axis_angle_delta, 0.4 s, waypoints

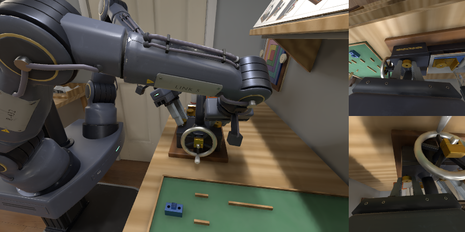R 577 -2 100, -10 67 -73, -99 -14 0, 26. L 463 2 101, 48 -14 -86, 27 96 0, 26. Base. Camera 515 -451 335, -15 89 -44, 99 16 -1

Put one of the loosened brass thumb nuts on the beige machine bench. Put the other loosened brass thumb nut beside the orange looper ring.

right position: 0.1 -0.1 0.6; rotation: 0.00 0.01 1.00 7.6; gripper: 0.0
left position: 0.1 -0.1 0.6; rotation: 0.00 0.02 1.00 7.7; gripper: 0.0
base: 0.0 0.0 0.0
